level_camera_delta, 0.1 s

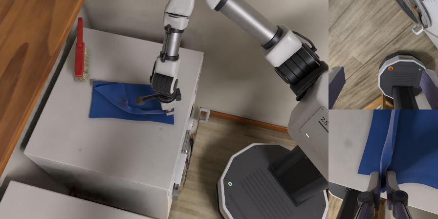R 13 1091 520, 7 100 3, -21 -2 98, 7. L 109 931 -211, 0 100 0, -51 0 86, 96. Camera 1139, 0 90 43, 100 0 0

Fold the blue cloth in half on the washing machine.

R505511490499509501540 L500500500
